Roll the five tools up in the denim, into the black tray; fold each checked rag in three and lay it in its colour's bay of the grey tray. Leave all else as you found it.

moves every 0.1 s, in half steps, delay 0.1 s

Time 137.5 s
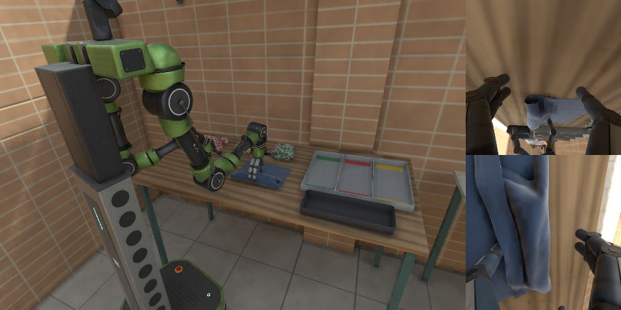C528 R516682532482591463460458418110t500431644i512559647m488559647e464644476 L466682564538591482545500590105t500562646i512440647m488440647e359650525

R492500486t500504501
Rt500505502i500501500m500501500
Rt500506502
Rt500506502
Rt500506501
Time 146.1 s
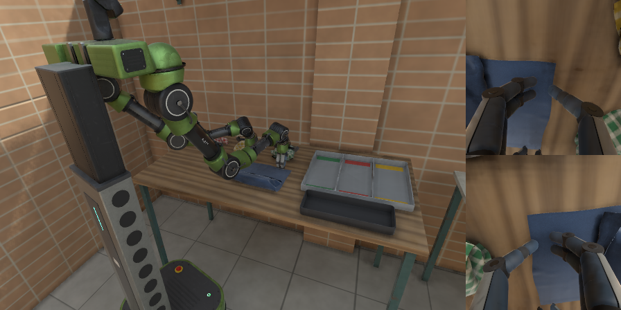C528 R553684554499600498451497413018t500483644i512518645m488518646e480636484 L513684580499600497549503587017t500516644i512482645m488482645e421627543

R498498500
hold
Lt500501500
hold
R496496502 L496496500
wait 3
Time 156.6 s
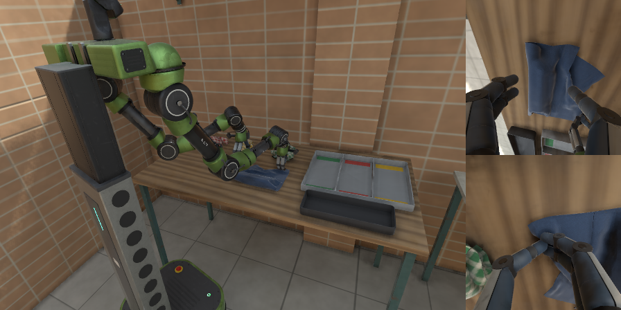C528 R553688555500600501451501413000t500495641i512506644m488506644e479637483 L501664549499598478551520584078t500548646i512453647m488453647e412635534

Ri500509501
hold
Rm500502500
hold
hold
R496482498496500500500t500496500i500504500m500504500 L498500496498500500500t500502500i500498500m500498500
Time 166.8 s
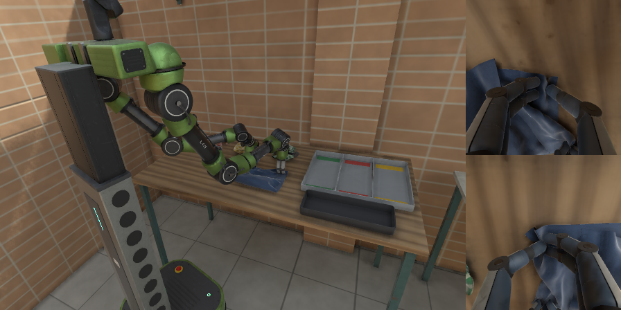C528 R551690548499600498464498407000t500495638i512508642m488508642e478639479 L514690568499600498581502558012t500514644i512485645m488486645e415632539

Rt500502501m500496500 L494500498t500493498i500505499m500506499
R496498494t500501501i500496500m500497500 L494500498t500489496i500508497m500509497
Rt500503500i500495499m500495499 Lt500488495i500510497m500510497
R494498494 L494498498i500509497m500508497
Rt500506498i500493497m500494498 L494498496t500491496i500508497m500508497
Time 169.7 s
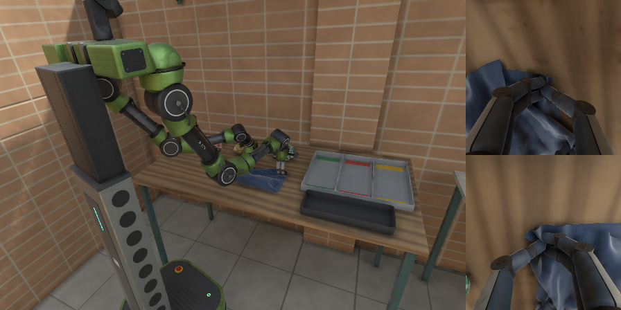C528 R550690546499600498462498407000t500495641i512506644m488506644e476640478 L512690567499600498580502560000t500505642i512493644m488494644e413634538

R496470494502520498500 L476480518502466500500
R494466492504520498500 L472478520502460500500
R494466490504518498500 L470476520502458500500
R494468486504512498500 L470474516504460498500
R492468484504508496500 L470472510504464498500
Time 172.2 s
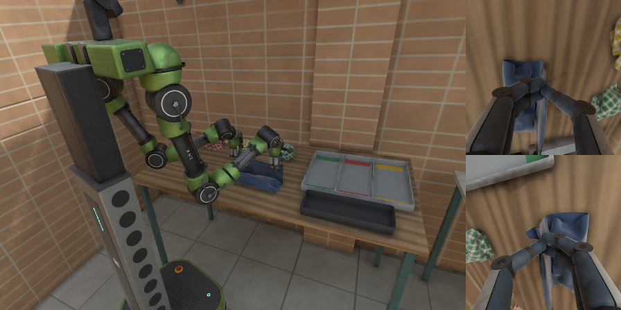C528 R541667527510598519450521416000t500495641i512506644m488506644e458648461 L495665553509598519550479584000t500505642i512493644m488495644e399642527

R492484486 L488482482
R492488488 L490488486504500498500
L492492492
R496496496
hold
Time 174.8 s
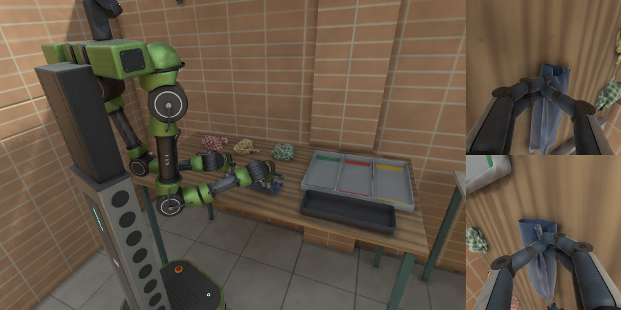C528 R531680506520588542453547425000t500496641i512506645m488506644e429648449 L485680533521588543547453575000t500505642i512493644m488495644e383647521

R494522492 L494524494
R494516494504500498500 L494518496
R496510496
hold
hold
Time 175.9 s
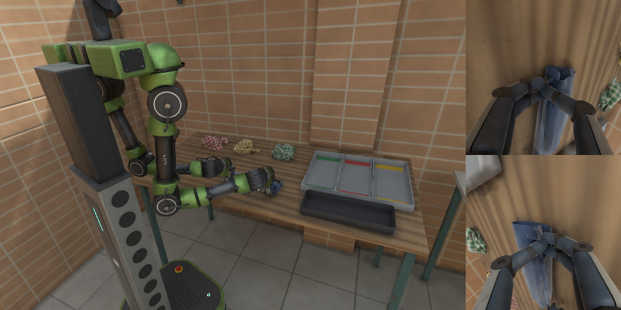C528 R530684504522587545454550426000t500496641i512506644m488506644e426648449 L484684532522587544546451574000t500505642i512493644m488495644e382647520

R496502494494496500500 L490502488496496500500
R496502490492496500500 L488504484494496500500
R494502488492496500500 L486504482492496502500
R492504488490494502500 L484504482492494502500
R492504488490494502500 L484504482490494502500
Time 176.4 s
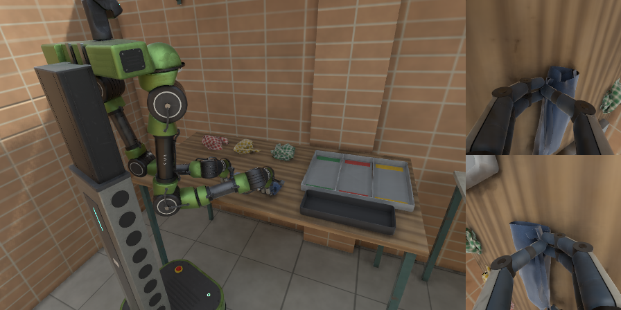C528 R530685503521588542455547424000t500496641i512506644m488506644e426648449 L483685530521588542545453576000t500505642i512493644m488495644e381647520

R494504488488494502500 L484506480490494502500
R494506488488496502500 L486506480488494502500
R494506490488496502500 L486506482488494504500
R494506490490496502500 L486506484488496504500
R496504492490496502500 L488504486490496504500
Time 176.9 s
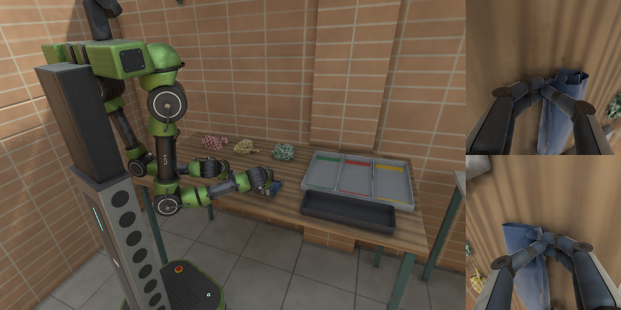C528 R528686501518591536457541419000t500496641i512506644m488506644e427648449 L481687526518591537543459580000t500505642i512493644m488495644e382647520

R496504492 L490504488
R496502494494498502500 L492502490494498502500
L492502494
R498500498
hold
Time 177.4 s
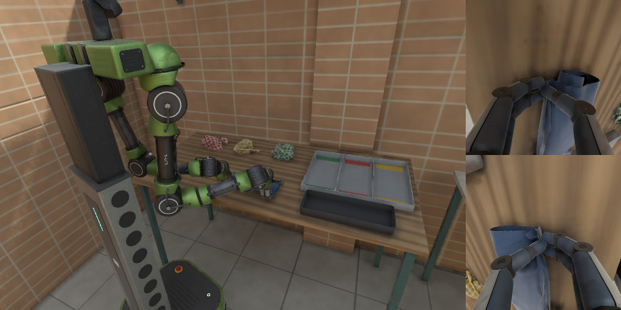C528 R528687499516593532458536417000t500496641i512506644m488506644e427648449 L479688523516593532542464583000t500505642i512493644m488495644e382647520

hold
hold
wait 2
R498498498498500500500
R498496494t500513494i500488495m500488495
R496494492t500507497i500493497m500493497
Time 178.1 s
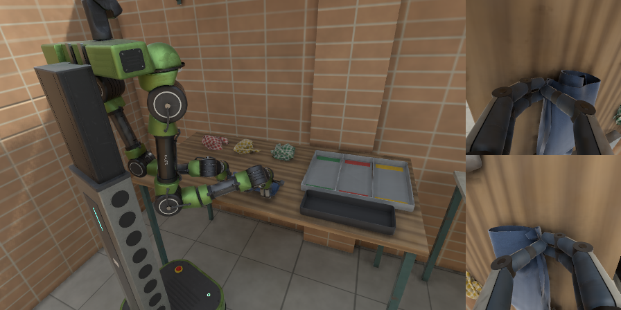C528 R527688499516593532458536416000t500496641i512506644m488506644e427648449 L479688523516593532542464583000t500505642i512493644m488495644e382647520

R494492488496500502500t500497502i500502500m500502500
R490484484494500502500t500485504i500513502m500512502
R488476482490500504500t500488504i500510502m500509502
R486472484490500504500t500483503i500515502m500514502
R486472486490500504500t500494501i500505501m500505501
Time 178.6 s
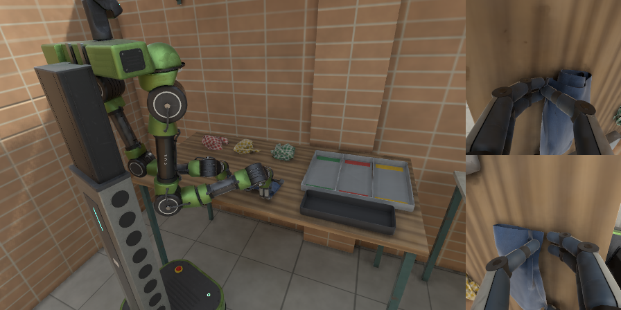C528 R526685496514595529458532415014t500484645i512515647m488515646e427648449 L479688523516593532542464583000t500505642i512493644m488495644e381647520

R488478490494500504500t500494500i500506500m500506500
R492482492494500504500
hold
R496492498
hold
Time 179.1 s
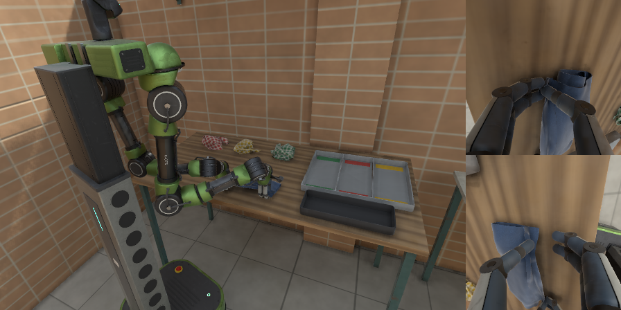C528 R525682494512596524457527414028t500477645i512522647m488522647e428648449 L479688523516593532542464583000t500505642i512493644m488495644e382647520

hold
hold
L496498498t500487493i500513495m500512495
L496498496t500490495i500510496m500509496
L494496492498500500500t500495498i500506498m500505498
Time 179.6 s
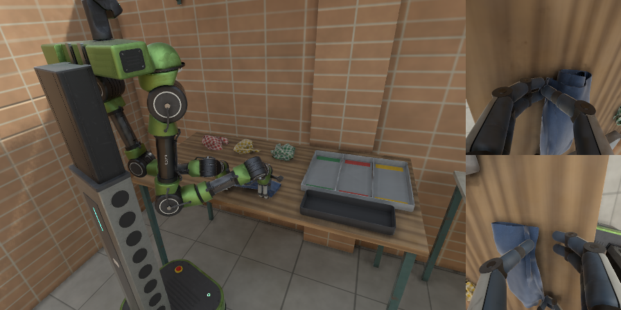C528 R525681494512596524457527414028t500477645i512522647m488522647e428648449 L479688523516593532542464583000t500505642i512493645m488495644e382647520

L492494490496498502500t500504501i500498500m500497500
L488486486494500504500t500515504i500488502m500487502
L488478484492500504500t500511504i500492502m500490502
L488472484490500504500t500515503i500487502m500486502
L488472486490500504500t500505501i500495501m500494501
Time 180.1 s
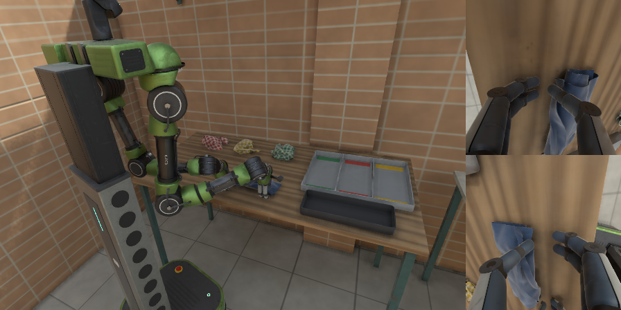C528 R525681495512596524457527414028t500477645i512522647m488522647e428648449 L478685521514595529543468585014t500516645i512485646m488485646e382647519

L490476490t500506500i500494500m500494500
L492482494494500502500
L494488496
hold
Li500499500m500499500
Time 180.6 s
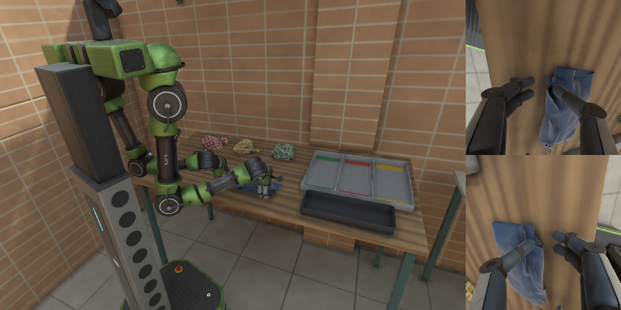C528 R525681495512596524457527414028t500477645i512522647m488522647e428648449 L476682519512596525543473586028t500523646i512478647m488478646e382647519

hold
hold
R498492504498500500500t500496500i500504500m500504500 L490486510498498502500t500502500i500498500m500498500
R496482510494500502500 L484472520494498504500t500504500i500496500m500496500
R496470518490500504500t500489500i500511500m500511500 L474452536488496506500t500504500i500496500m500496500
R496460526486500506500t500497500i500503500m500504500 L466440550484494506500
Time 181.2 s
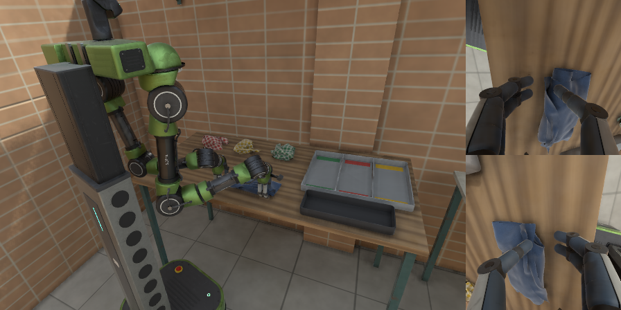C528 R525680495511597523457525413035t500473645i512525647m488525647e428648449 L475679521511597523543475587034t500526646i512475647m488475647e381647520

R494458534484500506500t500491500i500510500m500510500 L456440564484492506500t500503500i500497500m500497500
R490460540484500508500t500497500i500503500m500503500 L448448572486492506500t500503500i500497500m500497500
R482468548486500508500t500489500i500511500m500511500 L442460580488492506500t500503500i500497500m500497500
R474478554488500506500t500497500i500503500m500503500 L440468582488490504500t500503500i500497500m500497500
R466486560488500506500t500490500i500510500m500510500 L438472584490490504500
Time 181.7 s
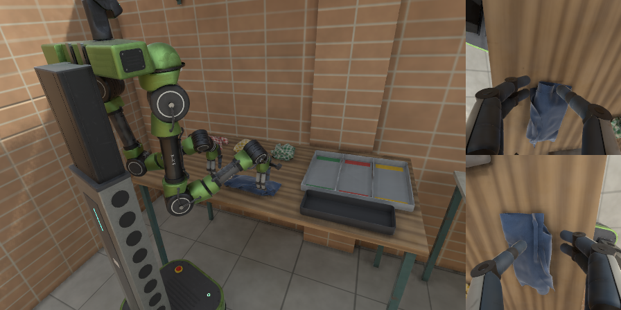C528 R523673503506599512456514411057t500462646i512536647m488536647e436649449 L466669534506599513539486591042t500530646i512471647m488471647e377648524

R462494564488500506500t500497500i500503500m500503500 L436474582490490504500t500503500i500497500m500497500
R458496568488500506500t500489500i500511500m500511500 L436476582492492504500
R456498570490500506500t500497500i500504500m500504500 L438476582492492504500t500503500i500497500m500497500
R458502568490500504500t500490500i500511500m500511500 L438478582492492504500
R460510564492500504500t500496500i500504500m500504500 L440476582492492504500i500498500m500498500
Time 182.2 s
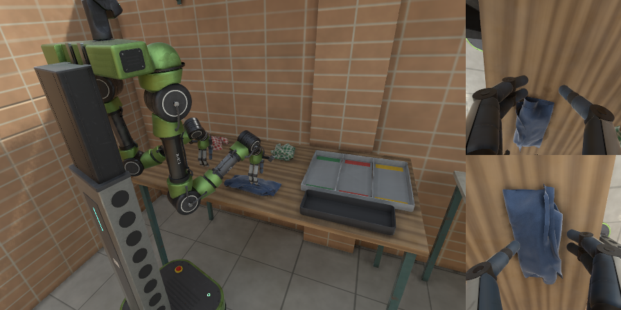C528 R516672515502600504456505410075t500453646i512545647m488545647e441650451 L454664550503600506534493594049t500534646i512468647m488468647e370649527

R470524548494500504500t500488500i500511500m500511500 L444480576492492504500
R480534530t500483499i500517499m500517499 L452482566494492504500t500501500
R490536512498500502500t500481500i500520499m500519500 L462486550494494504500i500499500m500499500
R494532504m500514499 L470490538
R498520500t500493500m500507500
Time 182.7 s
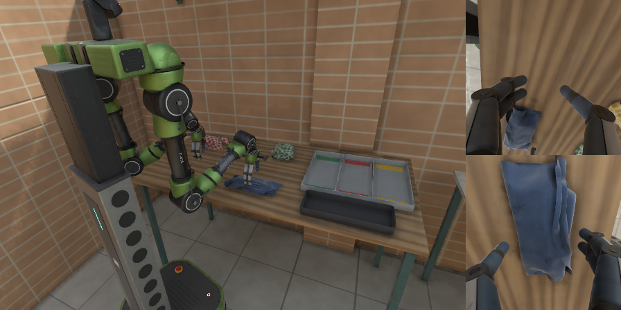C528 R511677523500600500456500410117t500433646i512566647m488566647e443650452 L444661564500600500529500596052t500535646i512466647m488466647e367650528

hold
R498502498m500501500 L496498504
hold
L498498500
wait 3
L500500498
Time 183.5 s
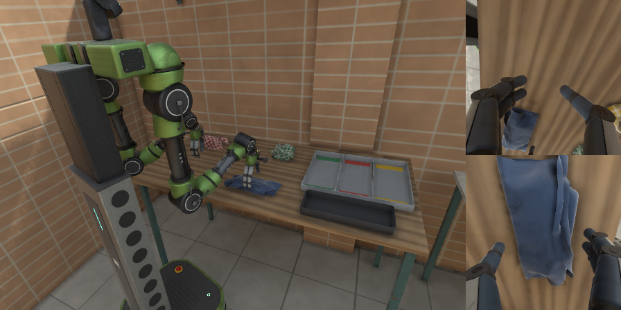C528 R511679523500600500456500410125t500428646i512570647m488570647e443650451 L443660566500600500529500596052t500535646i512466647m488466647e367650528

R500500498
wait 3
R498504500
R498512500t500499500i500501500m500501500
R498526498
R498534498i500501500m500501500
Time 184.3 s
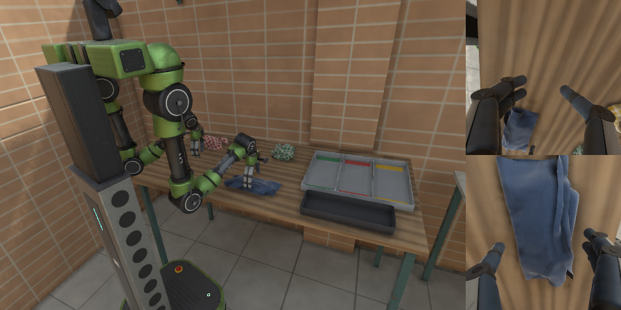C528 R511680523500600500456500410125t500428646i512570646m488571647e443650451 L443661566500600500529500596052t500535646i512466647m488466647e367650528

R496536498
R496534498
R496528498
R498520500
hold
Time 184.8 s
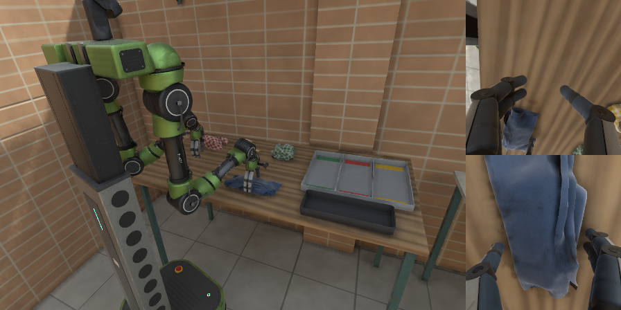C528 R511687523500600500456500410126t500427646i512572646m488572647e441650450 L443661566500600500529500596052t500535646i512466647m488466647e367650528

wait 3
Rt500501500i500499500
Rm500499500
Rt500504500i500496500m500496500
Rt500503501i500497501m500497501
R500500500t500502500i500498500m500498500
Rt500503501i500498501m500498501
Rt500502500i500497500m500498500
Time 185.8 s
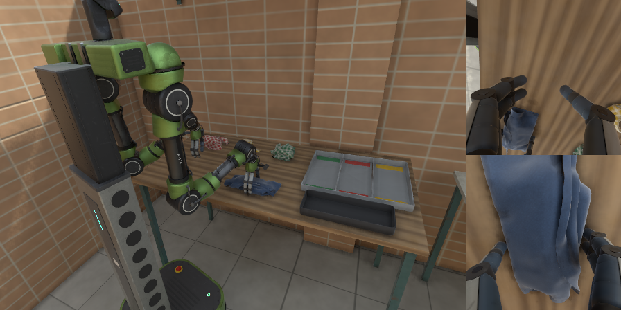C528 R511689523500600500456500410120t500431646i512568647m488568647e441650450 L443661566500600500529500596052t500535646i512466647m488466647e367650528

Rt500501500i500499500m500499500
Rt500504501i500496501m500497501
R496498498t500503499i500496499m500497499
R496498498502500498500
R496498496t500502499m500498499
R496498494t500504500i500496500m500496500
R496498492t500505500i500495500m500495500
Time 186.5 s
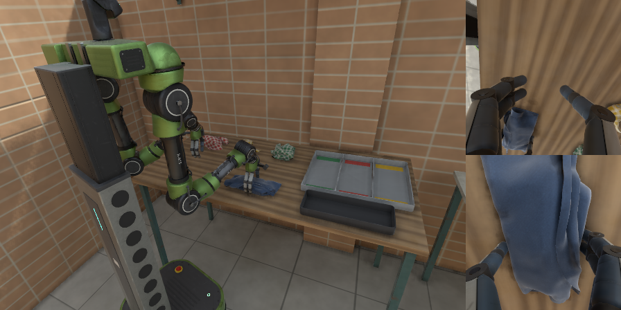C528 R511689523501600501456501410110t500436646i512562646m488563647e440650449 L443661566500600500529500596052t500535646i512466647m488466647e367650528

R494498492502500500500i500494500
R494498492t500505500i500495500m500496500
R494498492504500498500t500505500i500494500m500496500
R496498492t500505500i500494500m500495500
R496496492t500505500i500494500m500495500
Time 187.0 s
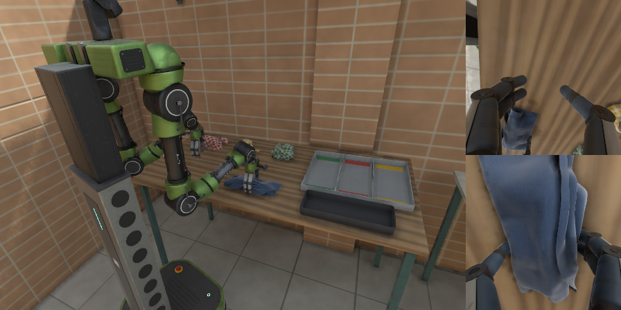C528 R510689522501600502456502410098t500441645i512556646m488557647e439649448 L443661566500600500529500596052t500535646i512466647m488466647e367650528

R496496492502500498500t500505500i500494500m500495500
R496496492t500506500i500494500m500495500
R494498492502500498500t500506500i500494500m500495500
R494498492t500506500i500494500m500495500
R494498492502500500500t500506500i500494500m500495500
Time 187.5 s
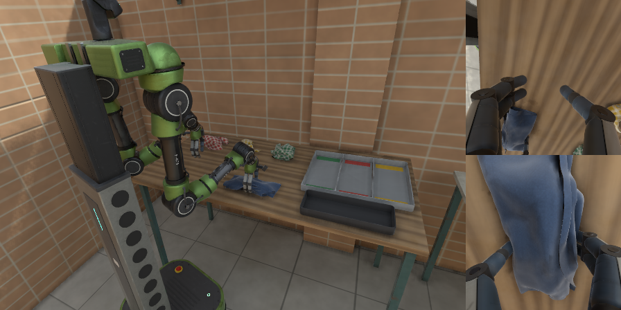C528 R510688520502600503456504410085t500447645i512549646m488550647e437649447 L443661566500600500529500596052t500535646i512466647m488466647e367650528

R496498494502500500500t500501500m500495500
R498498494m500495500
R498498496t500504501i500497501m500498500
Rt500509501i500495501m500496500
Rt500512500i500494500m500495500
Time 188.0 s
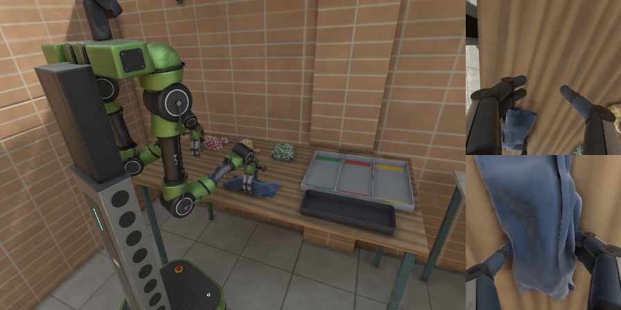C528 R509688519502600504456505410083t500446645i512547646m488545647e436649446 L443661566500600500529500596052t500535646i512466647m488466647e367650528

Rt500511500i500493500
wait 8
Rt500511500i500492500
R498498500
Rt500508500i500495500m500496500
R498498500500500500500t500502500i500501500m500502500
R500496500498500500500t500494500i500508500m500510500
Rt500493500i500509500m500511500
Rt500493500
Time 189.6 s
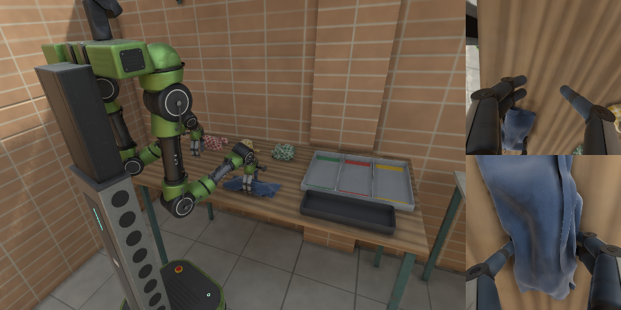C528 R509688519502600504456505411085t500448645i512550647m488549647e436649446 L443661566500600500529500596052t500535646i512466647m488466647e367650528

R498498500t500497500i500503500m500503500
hold
Rt500501500
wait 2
R500488498 L510500486
R500478498 L524502472500502500500t500499500i500501500m500501500
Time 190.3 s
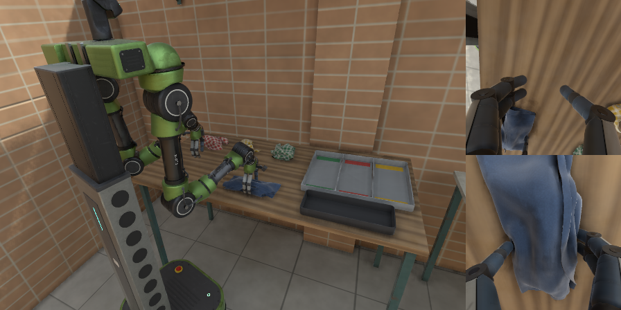C528 R509688520502600503456504410098t500442645i512557647m488557647e437649446 L443661566500600500529500596052t500535646i512466647m488466647e367650528

R500460496 L544506452500506498500
R502448496500500502500t500501500 L560508438502508498500m500501500
R502440492i500499500m500499500 L570510426502508496500t500496499i500503499m500503500
R506438490t500505500i500496500m500497500 L576510422502508496500t500497500i500503500
R512446482t500506500i500495500m500496500 L578510420500510496500t500496499i500503499
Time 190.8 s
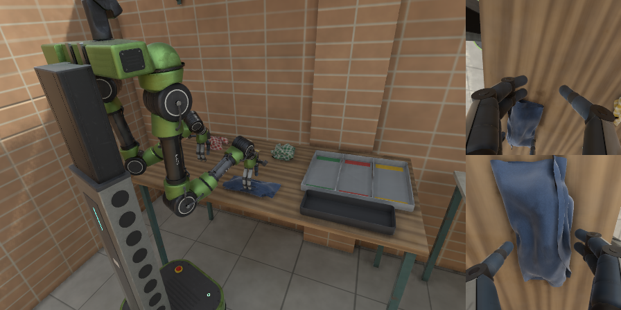C528 R510679519502600503456504410097t500443645i512557647m488557647e438649448 L453662555501600501532499595048t500533645i512468646m488468647e372649528

R520454474t500506500i500491500m500492500 L578510420500510496500t500499500i500502500m500502500
R526468466502500502500t500506500i500495500m500490500 L578508420500510496500t500497500i500502500m500503500
R530480462t500509500i500492500m500489500 L578508420502510496500t500499500
R532488462502500502500t500506500m500495500 L578508420502510496500t500497500i500502500m500503500
R534492460502500502500t500507500i500494500m500497500 L576510420502510496500t500499500m500501500
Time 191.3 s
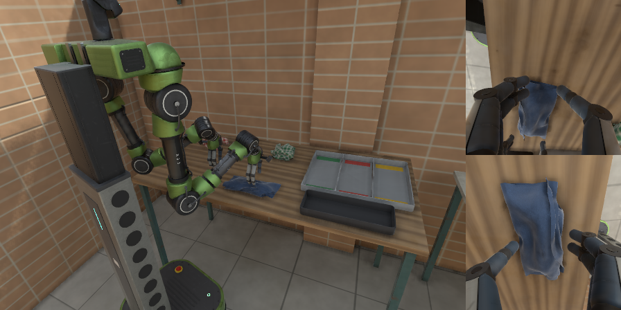C528 R514672513501600504456504411076t500453645i512547647m488545647e440650450 L469664540503600502539497592042t500530645i512471646m488471647e382647526

R534494460502500502500t500503500i500497500m500497500 L576514420500508496500t500497500i500502500m500502500
R532496462502500502500t500511500i500490500m500489500 L572520424500508496500t500501500i500501500m500501500
R526502466t500512500i500488500m500488500 L558532434t500501500
R520510470t500512500i500488500m500488500 L540542446500504498500
R514516478t500502500i500498500m500498500 L524544462m500499500
